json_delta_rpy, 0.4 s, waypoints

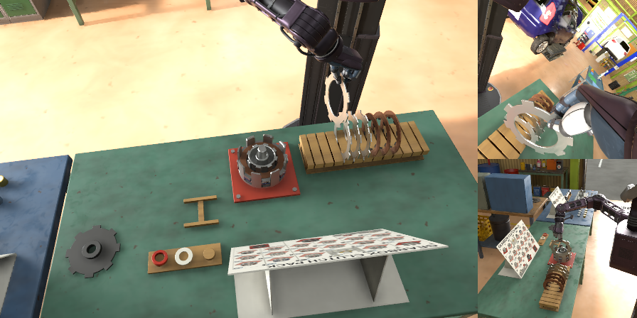R 474 -35 320, 0 4 -100, -42 91 4, 0, tips 14 35 104, 20 45 105, 8 45 105, -8 35 47, -18 35 43. Base. Camera 1153 -117 912, -56 -17 -81, -20 98 -6

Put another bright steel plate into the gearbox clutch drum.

{"arm": {"position": {"x": 5.0, "y": -27.5, "z": -15.9}, "rotation": {"roll": -13.3, "pitch": -6.1, "yaw": 12.3}, "thumb": {"thumb_x": 1.9, "thumb_y": 20.2, "thumb_z": -9.3}, "index": {"index_x": -1.5, "index_y": -8.5, "index_z": -3.9}, "middle": {"middle_x": -4.0, "middle_y": -12.0, "middle_z": -6.0}, "ring": {"ring_x": -0.5, "ring_y": 0.5, "ring_z": -0.1}, "little": {"little_x": 0.5, "little_y": -0.9, "little_z": 0.9}}, "base": {"forward": 0.0, "left": 0.3, "turn_left": 0.0}}
